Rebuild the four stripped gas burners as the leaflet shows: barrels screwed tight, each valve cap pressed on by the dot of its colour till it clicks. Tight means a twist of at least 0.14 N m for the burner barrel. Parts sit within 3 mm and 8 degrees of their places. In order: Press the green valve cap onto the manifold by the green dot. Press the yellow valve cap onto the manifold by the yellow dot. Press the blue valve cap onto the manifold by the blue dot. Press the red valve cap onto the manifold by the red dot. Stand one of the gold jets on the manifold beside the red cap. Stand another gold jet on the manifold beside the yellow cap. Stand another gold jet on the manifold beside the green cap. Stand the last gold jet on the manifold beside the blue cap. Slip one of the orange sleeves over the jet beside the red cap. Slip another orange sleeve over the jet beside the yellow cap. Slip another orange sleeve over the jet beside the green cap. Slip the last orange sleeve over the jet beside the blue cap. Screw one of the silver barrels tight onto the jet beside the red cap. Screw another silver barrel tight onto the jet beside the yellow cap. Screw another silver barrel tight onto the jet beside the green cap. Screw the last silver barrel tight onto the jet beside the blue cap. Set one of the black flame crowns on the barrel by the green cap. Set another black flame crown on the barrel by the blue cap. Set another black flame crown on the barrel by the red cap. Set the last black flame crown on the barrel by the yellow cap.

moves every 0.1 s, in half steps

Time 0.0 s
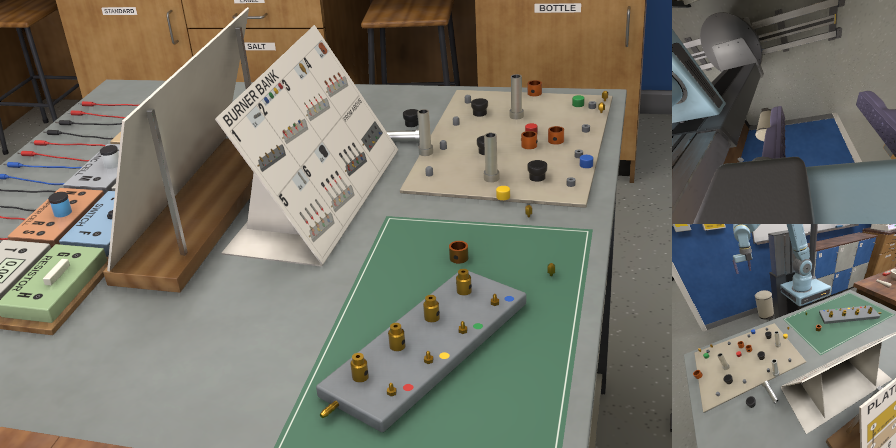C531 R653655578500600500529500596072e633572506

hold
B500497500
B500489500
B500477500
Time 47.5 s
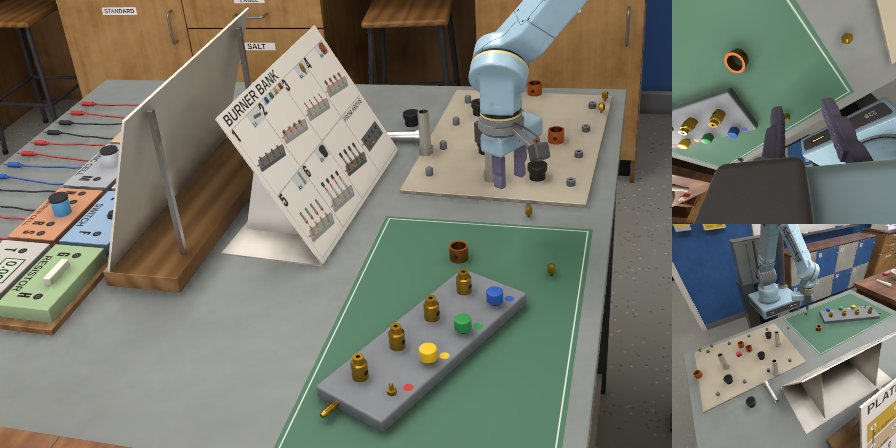C531 R546685577500600500575500566038e604578567

R524502596500508500500
R523502595500506500500
R522500597501506498500
R523500595501506498500
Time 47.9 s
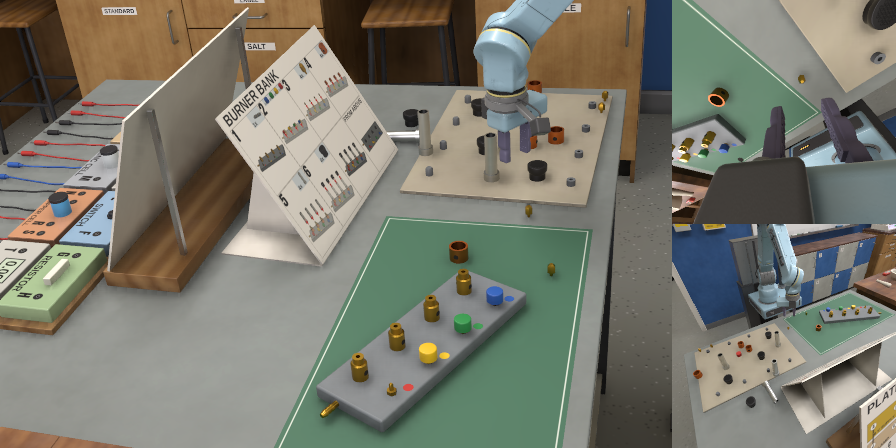C531 R552685598500600500579500562038e606579575

R526502595500506500500
R526500597502508501500
R524500596502508501500
R524500594500506500500
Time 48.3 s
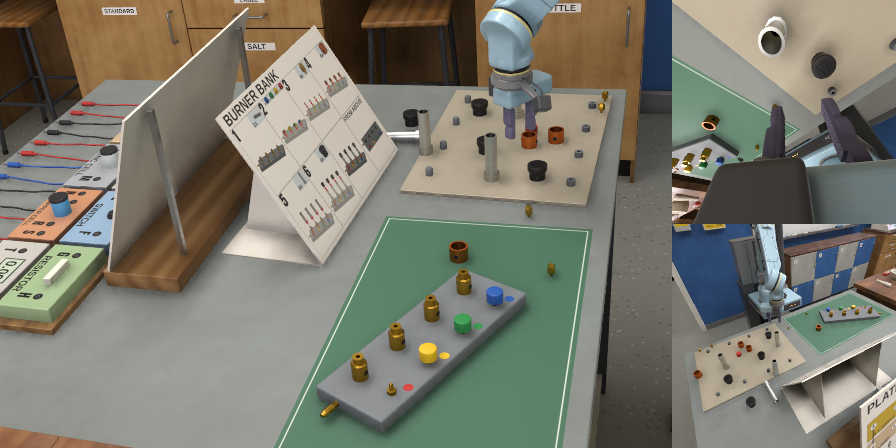C531 R557686619500600500582500557038e608581584

R524500596500506500500
R526498597500508500500
R526498597500508500500
R526500595500506500500
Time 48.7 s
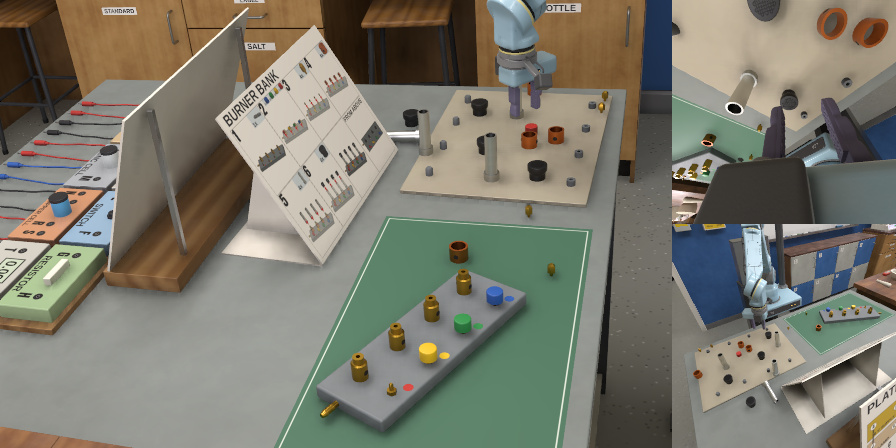C531 R563685641500600500585500553038e608585594

R525500592500506500500
R524500594502506501500
R524508591502508501500
R523522585501508498500e502538558
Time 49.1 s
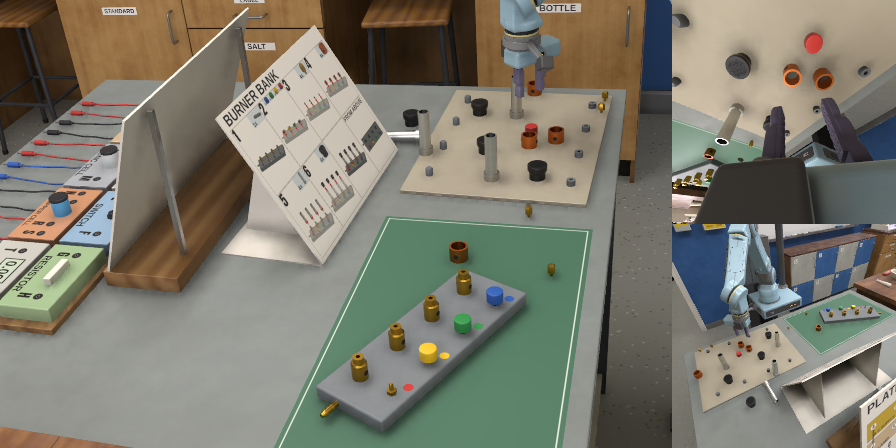C531 R568686661500600500587500549038e609591605

R516548563e498542555
R509568539500502500500
R503570517
R502560504
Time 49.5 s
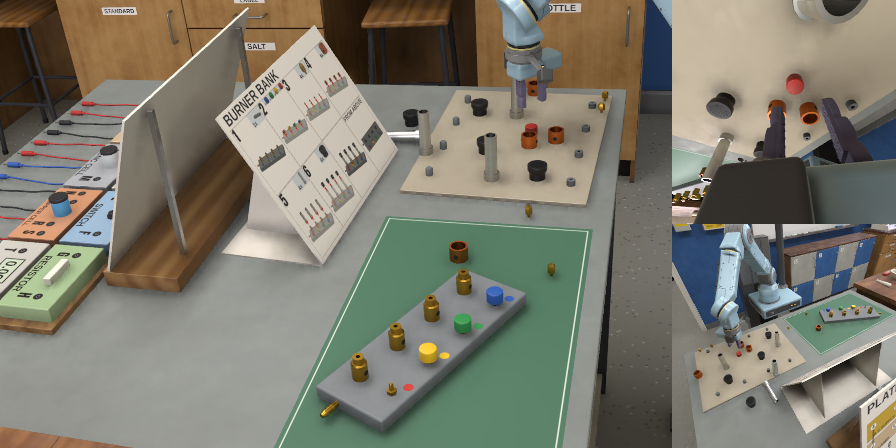C531 R570699671500600499588500547038e607601615

R501544498
R498530499
R498514499
hold
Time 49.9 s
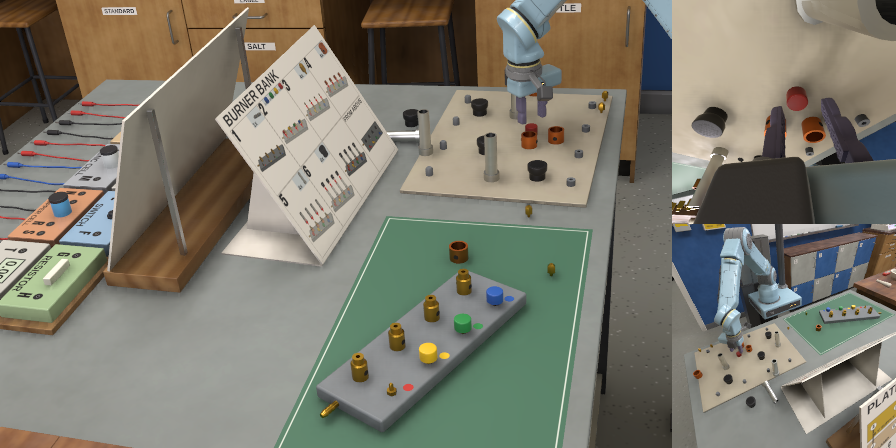C531 R570706671500600500588500547038e606604618

hold
hold
hold
R503510502
R505520503
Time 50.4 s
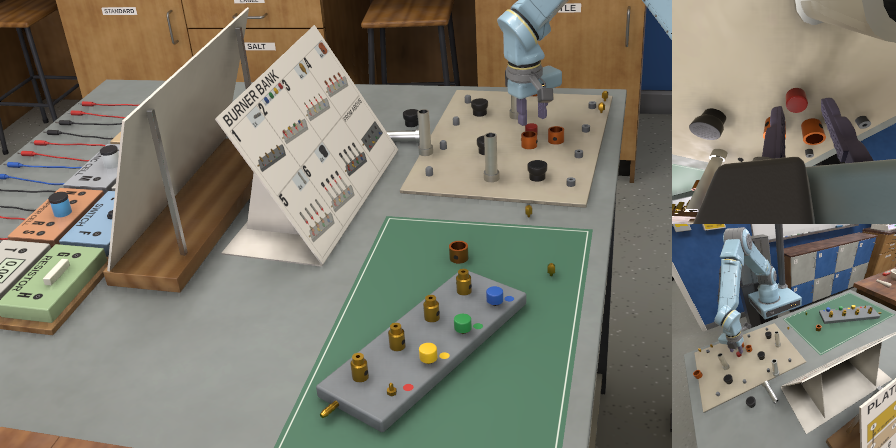C531 R571707671500600500588500547038e606604618

R505524503
R503522502
R502520501
R499516502
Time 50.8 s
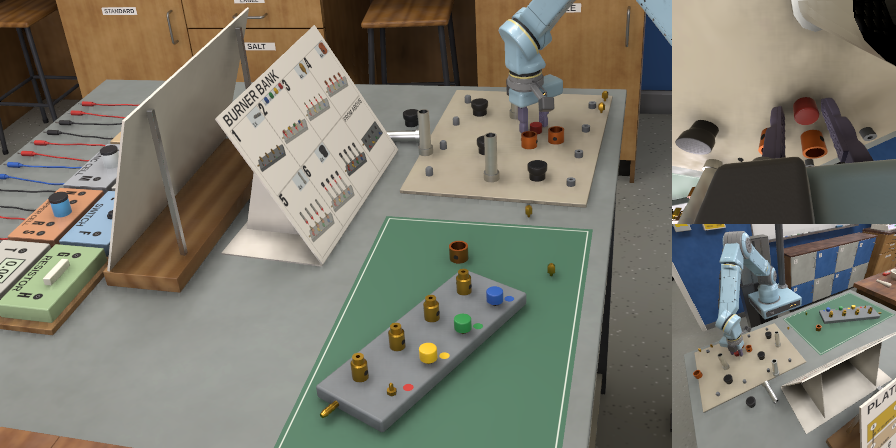C531 R571712671500600500588500547038e605606620

hold
hold
R500498500502500501477
R500500500
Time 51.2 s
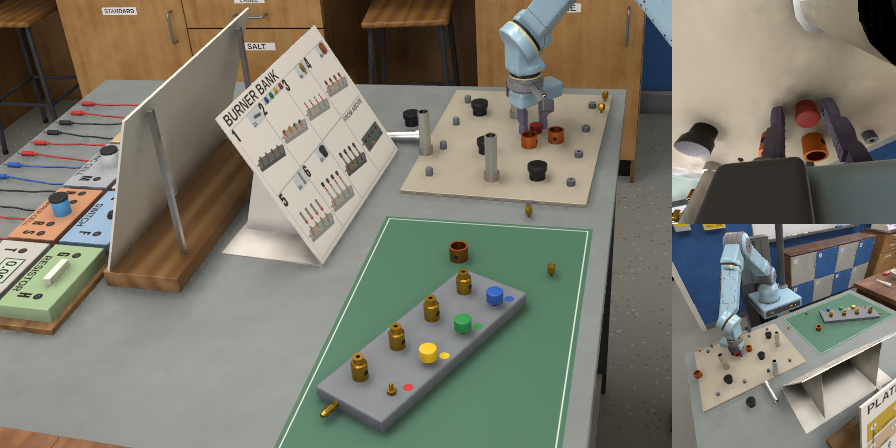C531 R571712671500600500588500547038e605607620

hold
hold
hold
hold
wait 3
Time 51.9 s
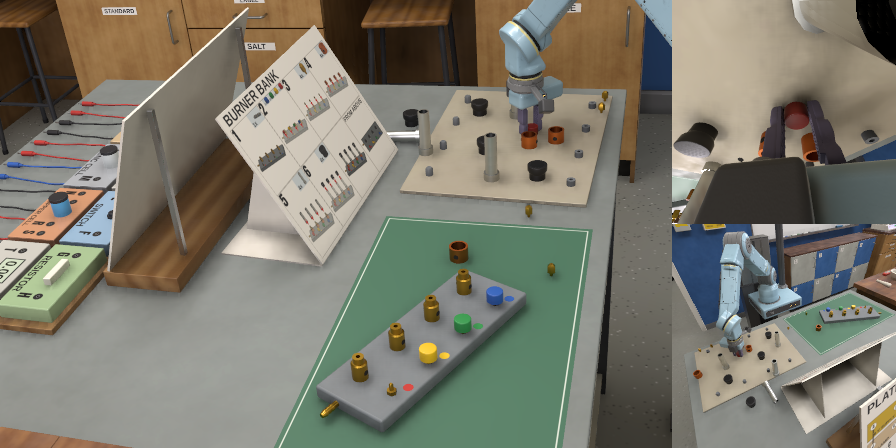C531 R571712671500600501588500547024e605607620

R500484500
R498466499
R498450499
R500442500
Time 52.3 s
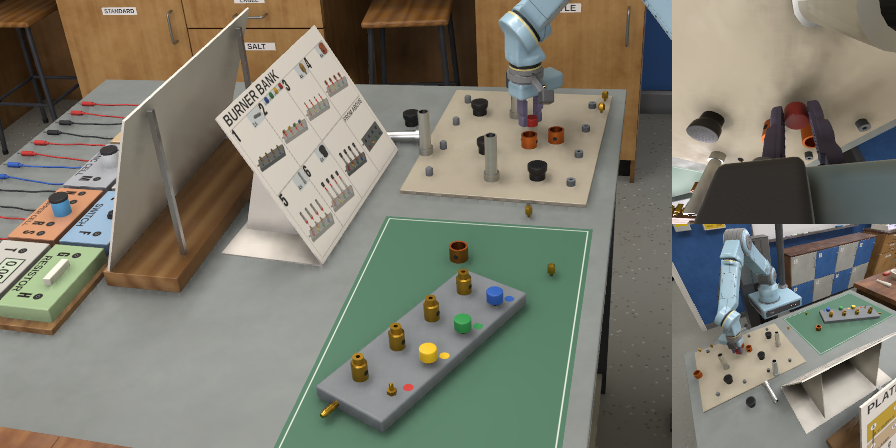C531 R571707671500600501588500547024e606603618

R502430501
R501422498
R490424476498498499500
R477436449
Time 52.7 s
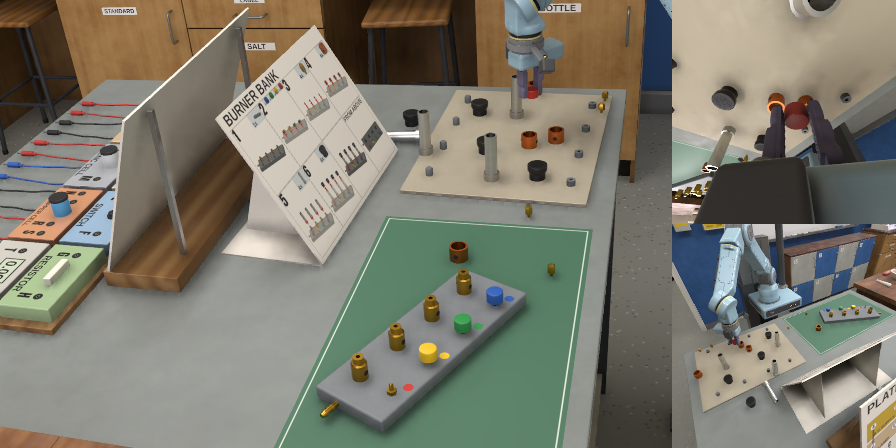C531 R571690669500600500588500547024e609596611

R468460425500496500500
R467484412500494500500
R463496404
R462500406500496500500
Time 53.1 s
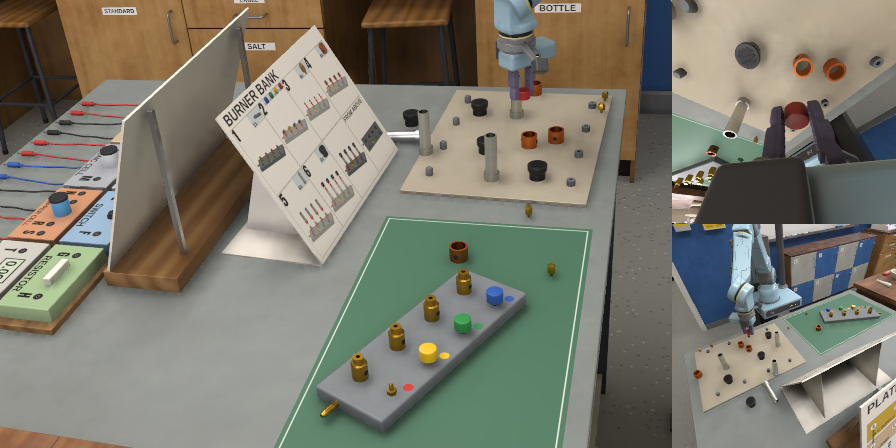C531 R563684651500600500587500550024e608588599

R462500406500494500500
R460500408500494500500
R460500408498496499500
R460500408498496499500
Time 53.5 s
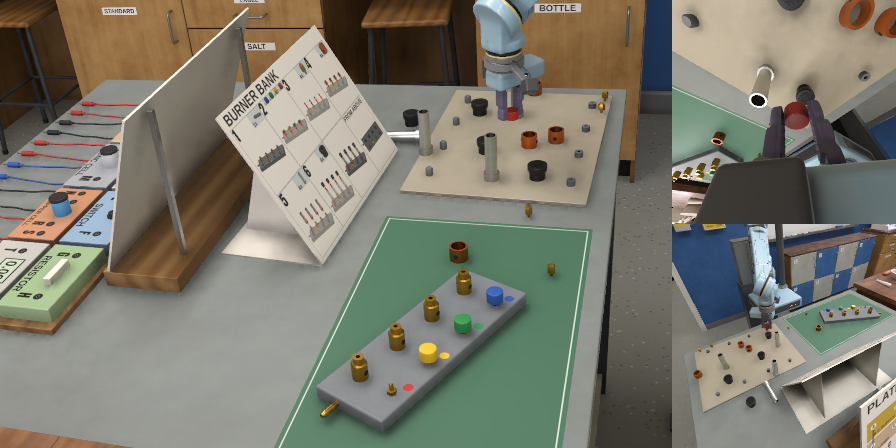C531 R554684630500600500585499553024e605584589

R460500408499494502500
R460500408499494502500
R462500409500496500500
R462500406500496500500e489496467
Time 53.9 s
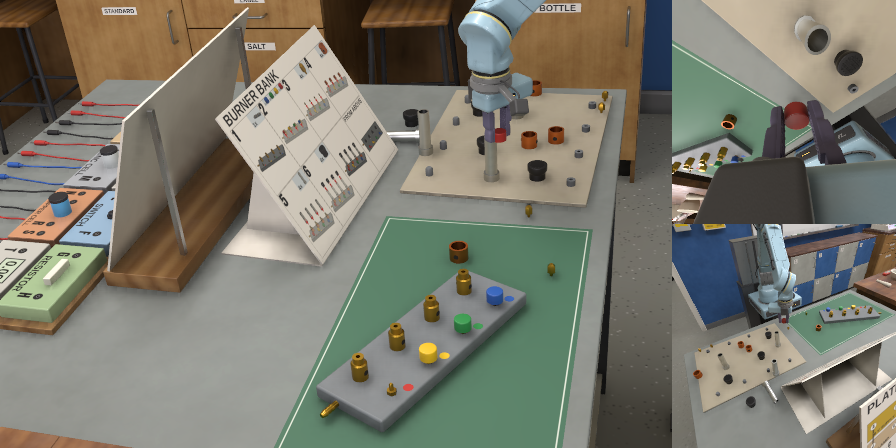C531 R546684610500600500583500556024e602582579

R462500406500494500500
R460500408500494500500
R459498406500494500500
R459498409
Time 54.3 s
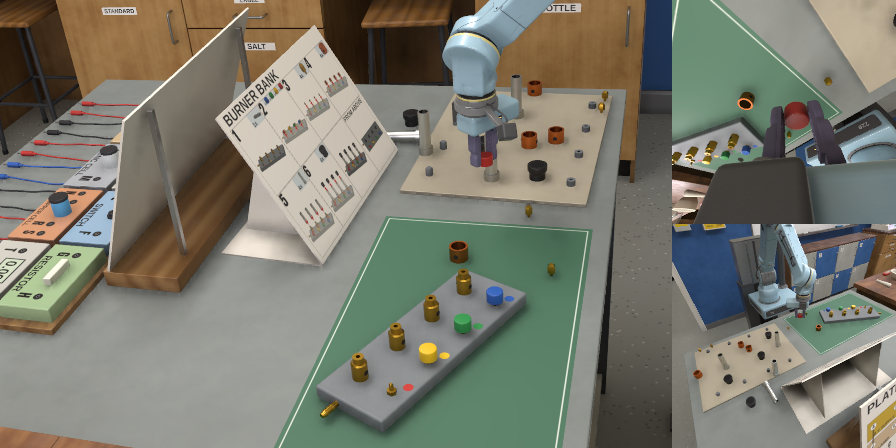C531 R537684589500600501580500560024e599582572

R459498409498496499500
R460502408498494499500
R462502406499494502500
R460502405499494502500
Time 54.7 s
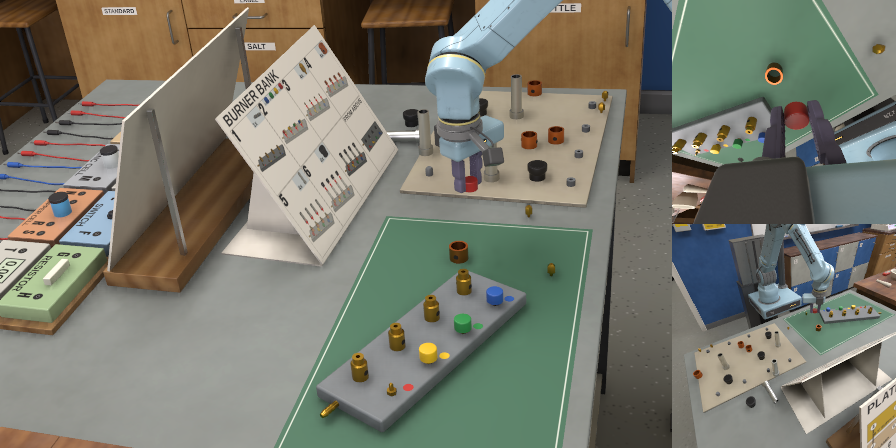C531 R530684572500600500578500562024e593584564

R460502405500496500500
R460502405500496500500
R463500407500494500500
R462498409500494500500
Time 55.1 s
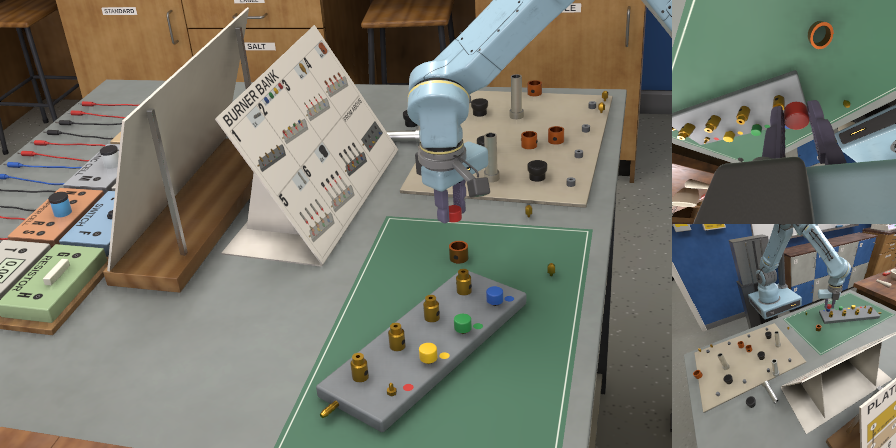C531 R520684548500600500576500565024e587587555

R460500408500496500500
R460500408499496502500
R459498409499494502500
R459498409500494500500
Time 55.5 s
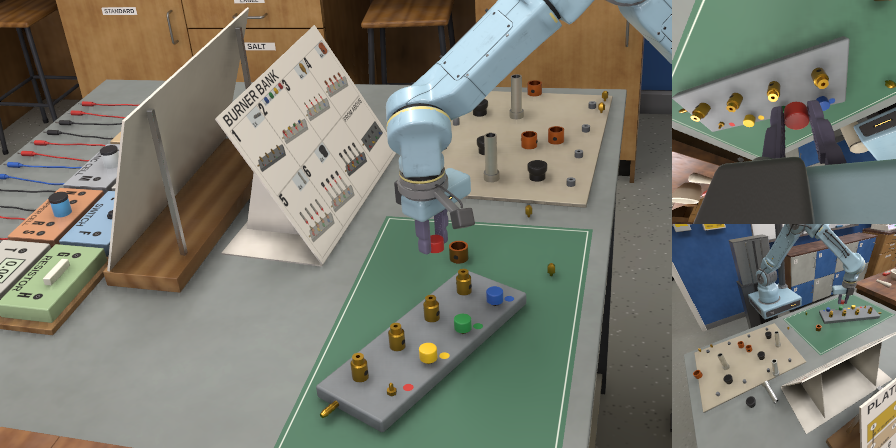C531 R511684528500600500573500568024e580592545

R460500408500496500500
R463502407500496500500
R464500410499494502500
R462500409499494502500e467546457
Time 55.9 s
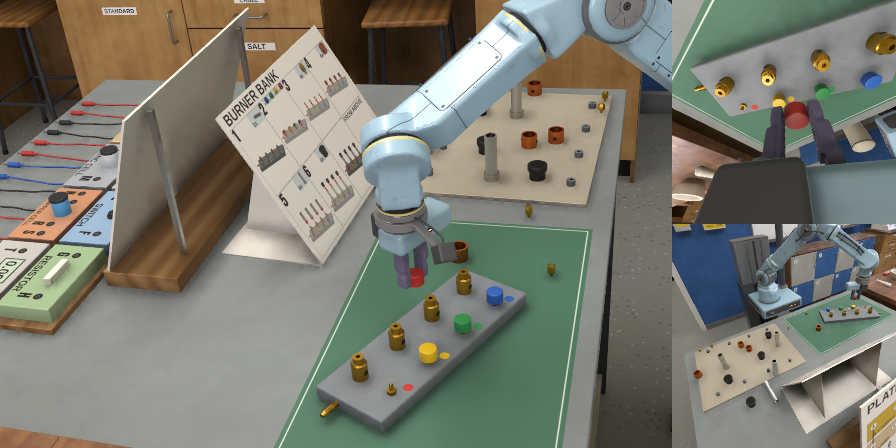C531 R503684507500600500571500571024e573601534

R464500410500496500500
R464504410500496500500
R469520416499496502500
R472536429499496502500
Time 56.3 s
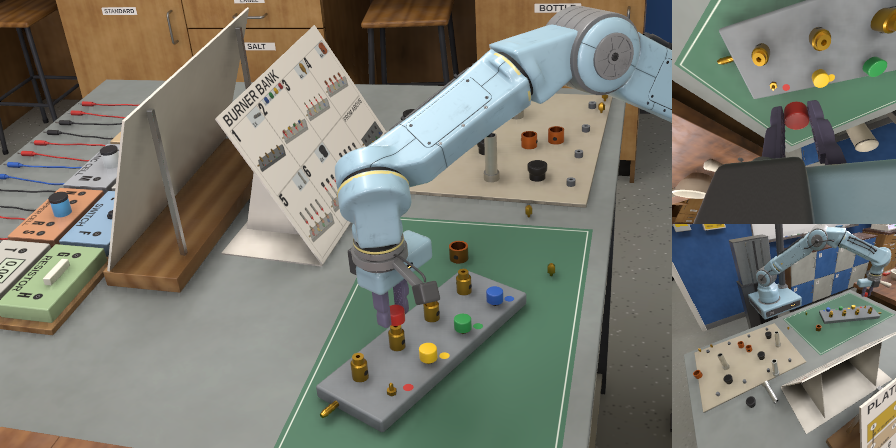C531 R495685488500600500568500573024e566613523

R481552454
R489560477
R495554494
R498546499
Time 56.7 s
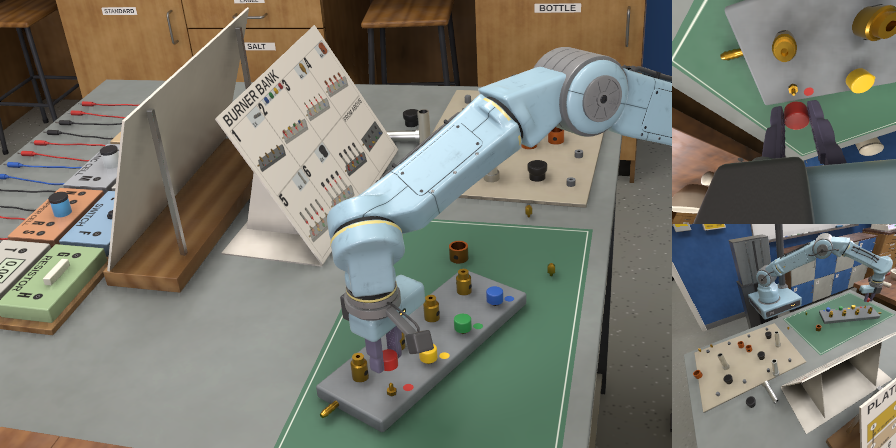C531 R492697482500600500568500574024e561623518

R500534500
R499520502
R500510500
hold
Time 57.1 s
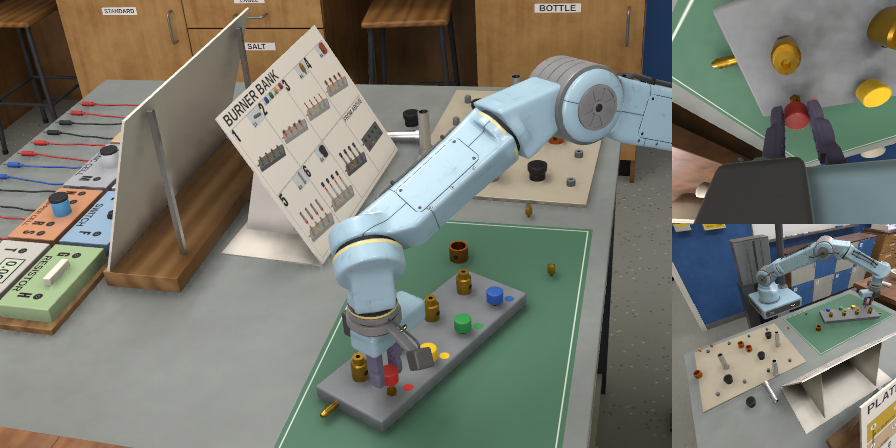C531 R492703482500600500568500574024e560625518

hold
hold
R502504501
R503506502
R503506500
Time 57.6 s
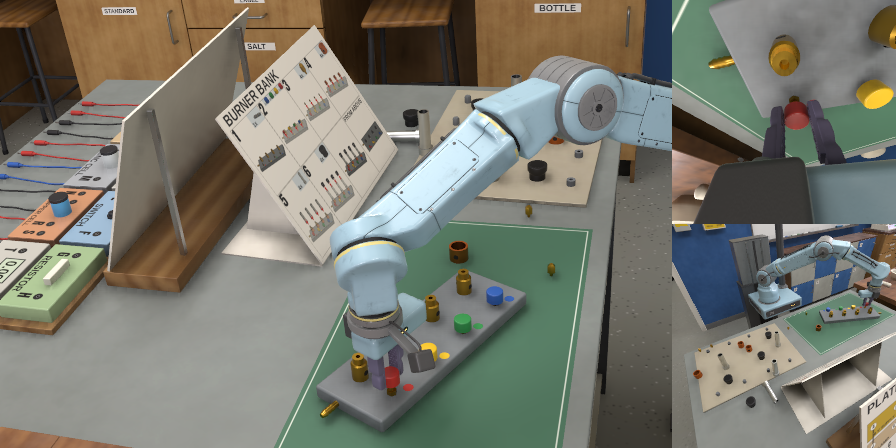C531 R493703482500600500568500574024e560625518

R501506498
R500508500
R500508500
R500506500
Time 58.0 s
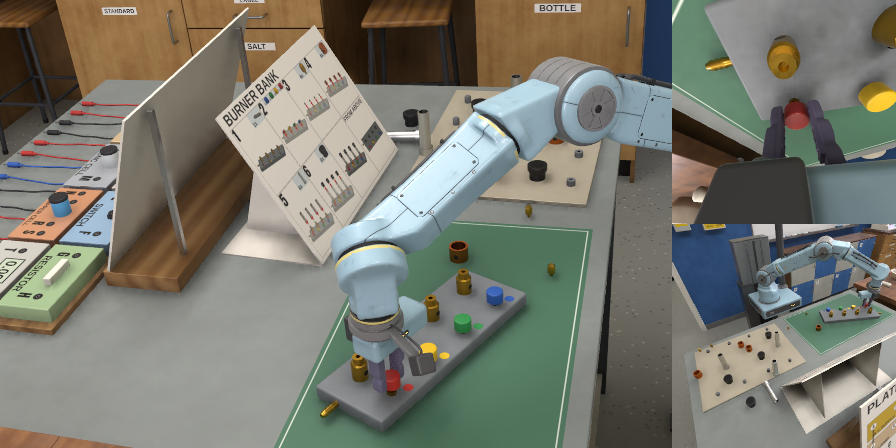C531 R493705482500600500568500574024e560625518

hold
hold
hold
R500502500
R500506500
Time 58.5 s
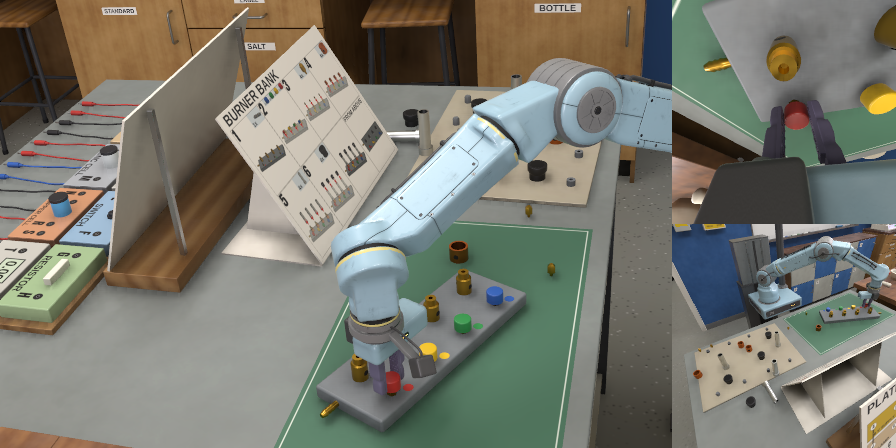C531 R493706482500600500568500574024e560626518

R500508500
R500508500
R500508500
R500510500
R500514500
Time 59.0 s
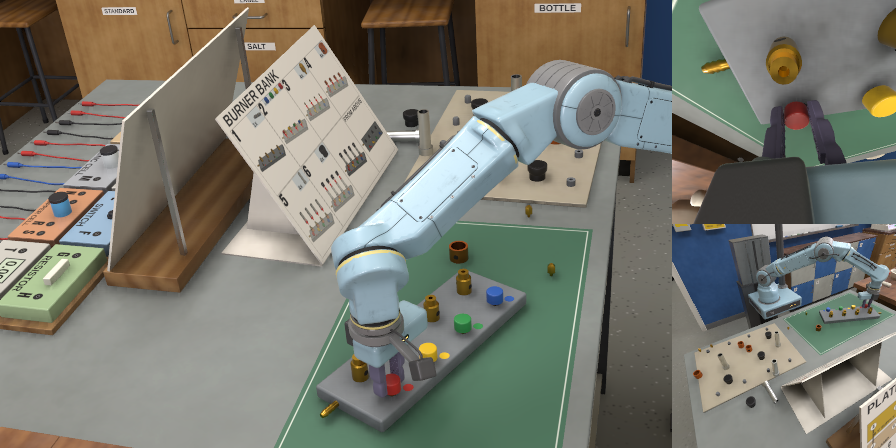C531 R493706482500600500568500574024e560626518

R500516500
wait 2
R500510500
R502504501
R501500498
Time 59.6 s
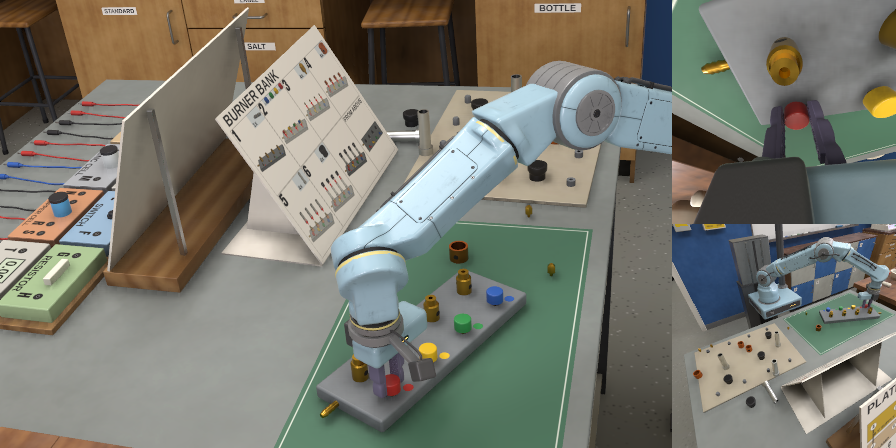C531 R492707482500600500568500574024e560626518

R501498498
hold
R501496498
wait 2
R501498498
R501500498500500500514
R501500498500500500508
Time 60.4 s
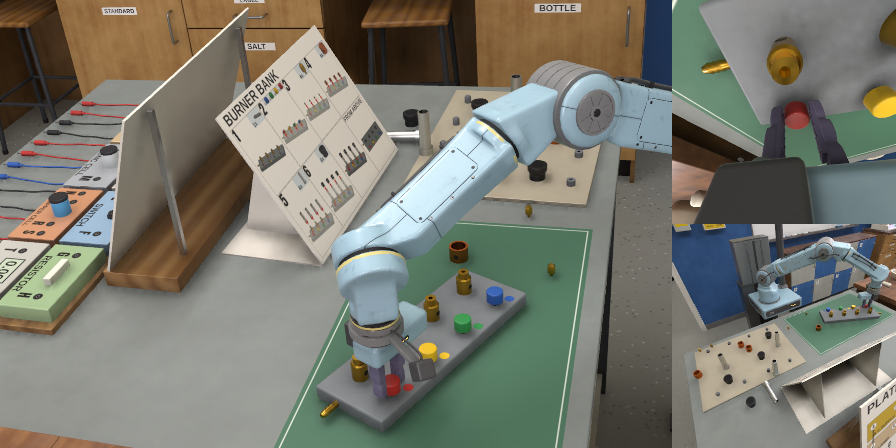C531 R492707482500600500568500574026e560626518

hold
hold
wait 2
R500484500
R500466500
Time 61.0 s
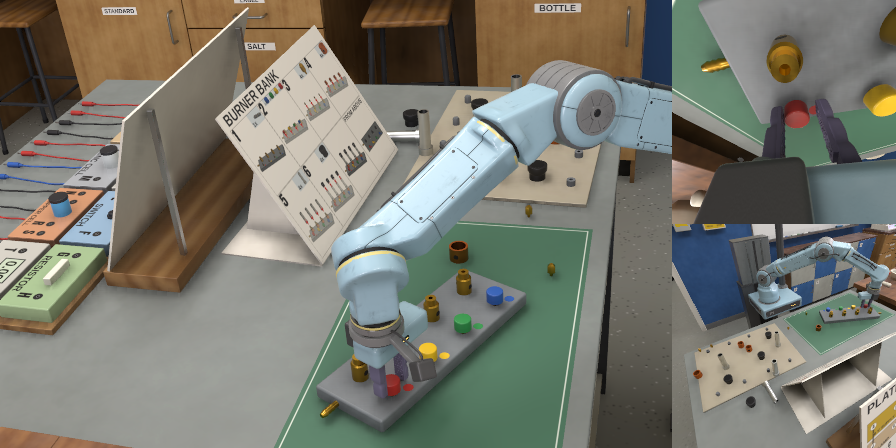C531 R493706481500600500568500574032e560626518

R503448502
R510442507500500500490
R531450529
R550464553501502498500
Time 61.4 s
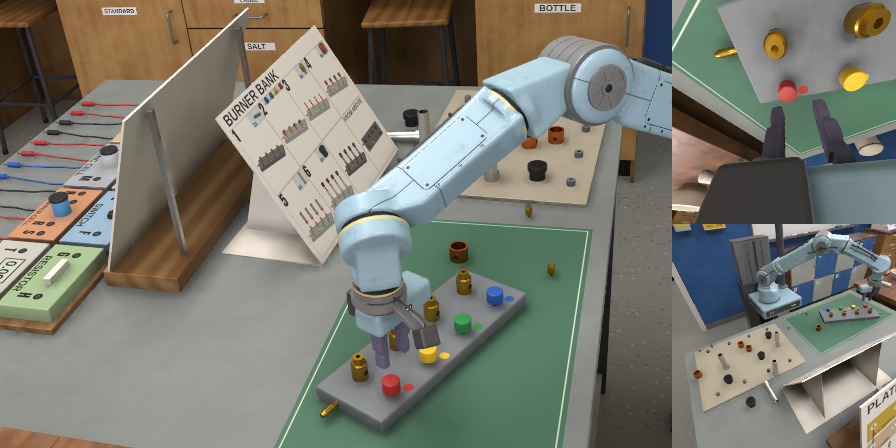C531 R496694484500600500568500574025e564617520

R561480566500504500500e539422552
R565494567500504500500
R566498572
R567498575501502498500
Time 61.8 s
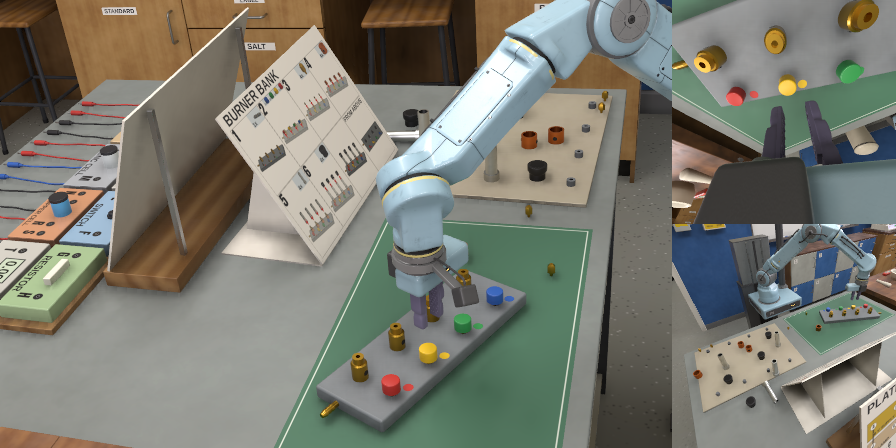C531 R508692497499600500569500572022e574601531

R566500572500504497500
R570500570500504500500
R569498569500504500500
R569498569
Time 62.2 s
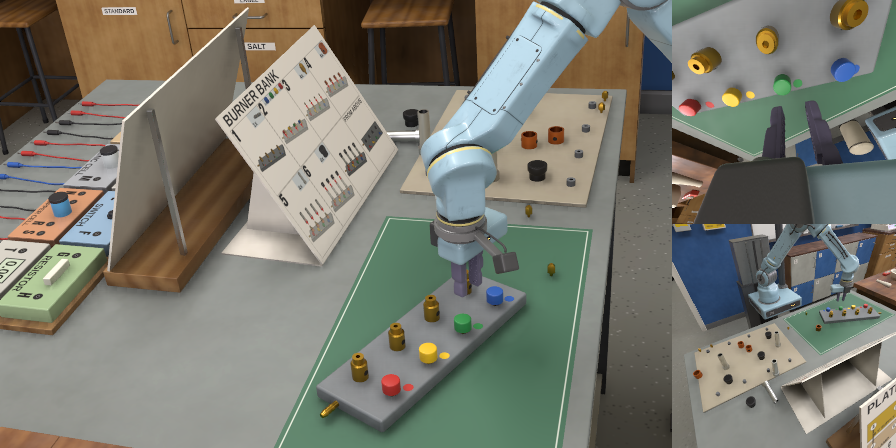C531 R525691515499600500571501570022e584590540

R569498569501504498500
R570498567
R568498566501504498500
R570498570
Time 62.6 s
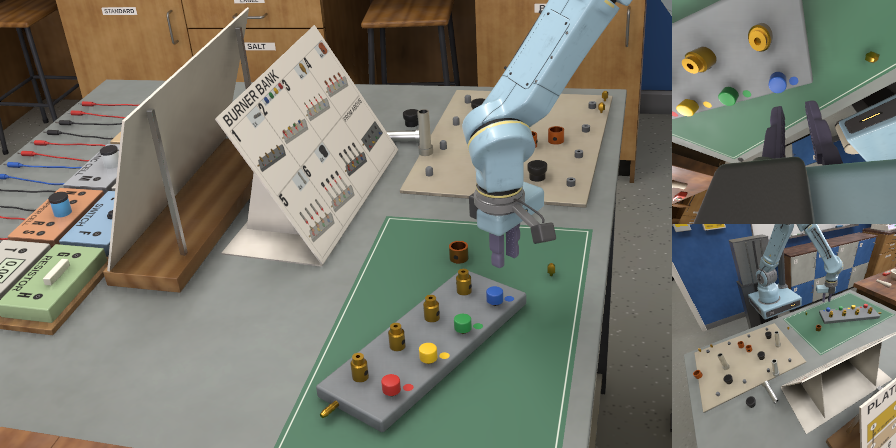C531 R540691530500600500573500568022e595582547

R571500573500502500500
R570506570500504500500
R560522560
R548536549500502500500
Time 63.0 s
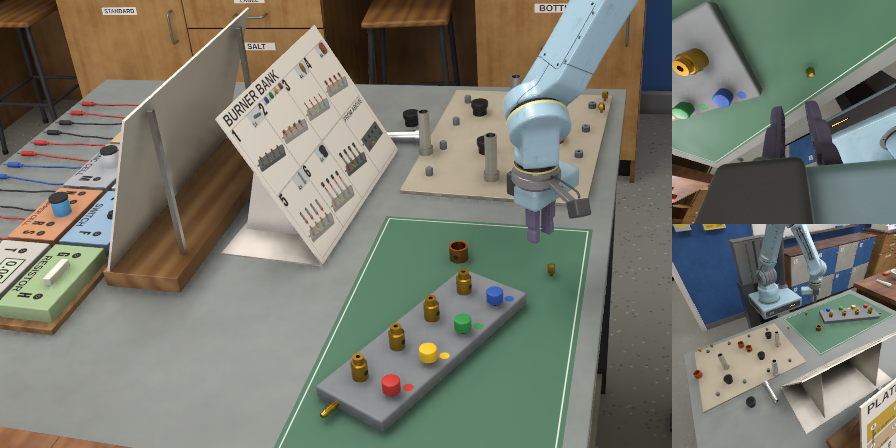C531 R555693545499600500575500567022e604577553

R528546530
R512550511
R502544501
R500532500
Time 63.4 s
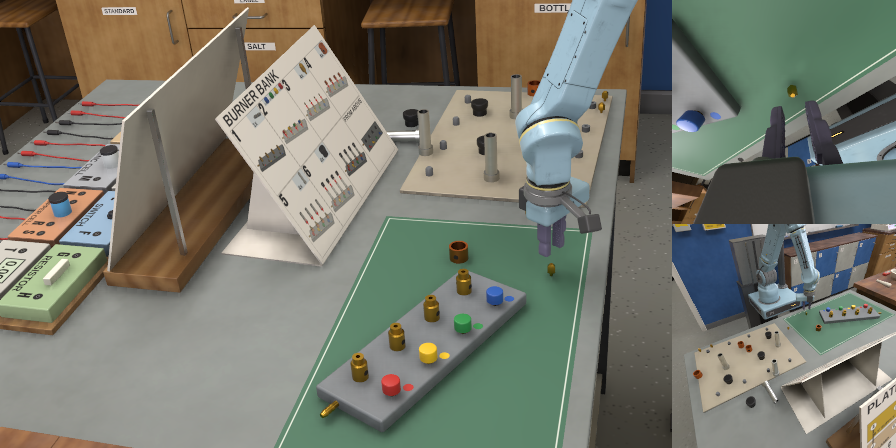C531 R559703549500600500575500566022e597580554

R500516500
hold
hold
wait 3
R498500499
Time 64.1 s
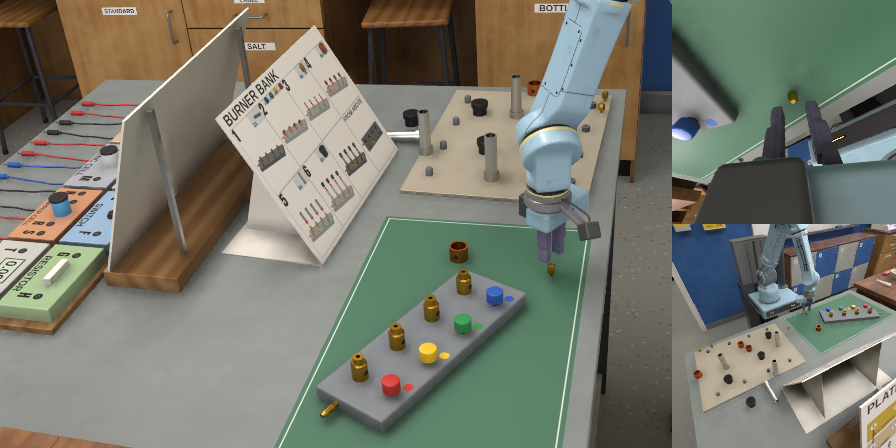C531 R559705549500600500575500566022e595581554

hold
hold
hold
R502502501500498500500
R502506504500494500500
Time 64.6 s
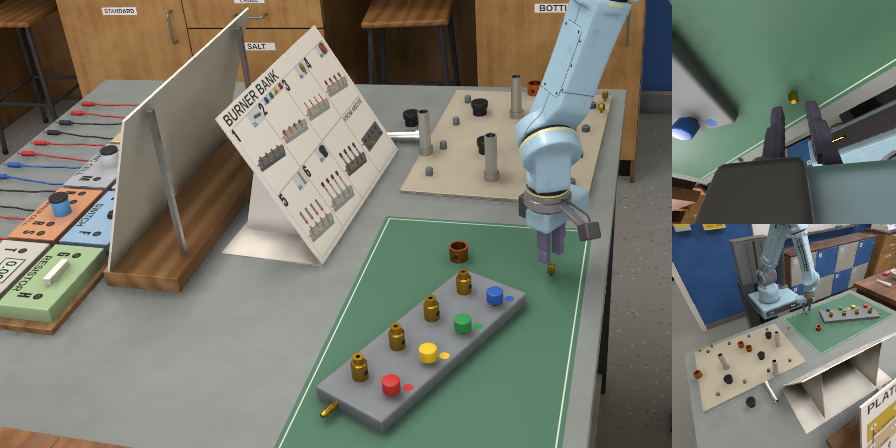C531 R559706549500600500575500567022e595582554

R504508505500492500500
R505508503500490500500
R503512502500490500500
R502516501500492500500
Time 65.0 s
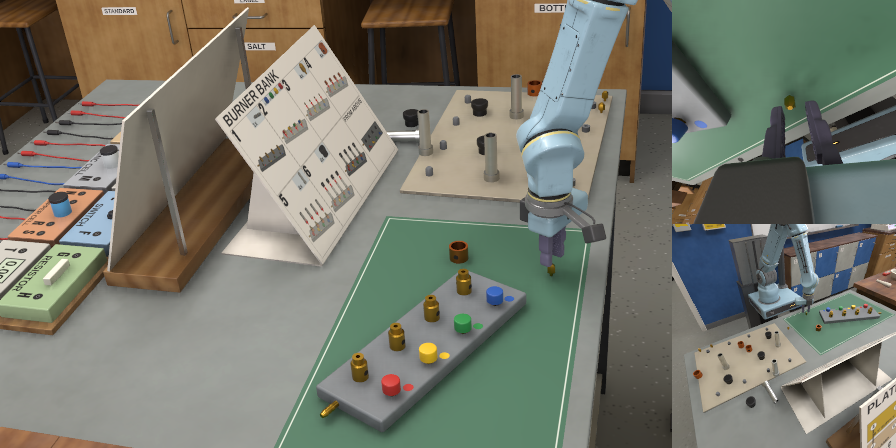C531 R559708549500600500569500572022e593583555

R500518503
R502518501
R500516500
R499514502
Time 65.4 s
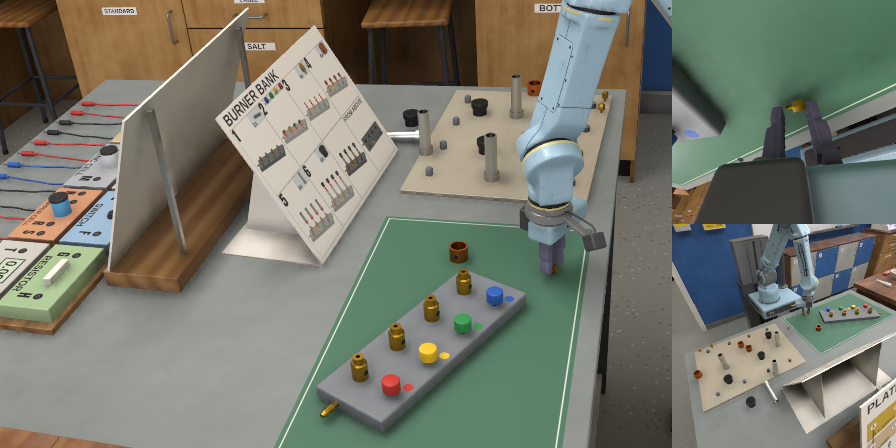C531 R559712550500600500569500573023e590585555

hold
hold
R498502499500500500484
hold
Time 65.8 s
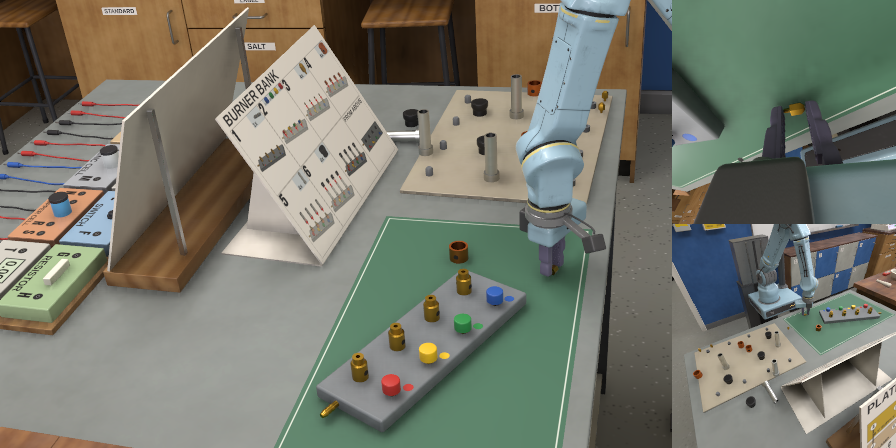C531 R559712550500600500569500573022e589585554

R500500500
hold
hold
hold
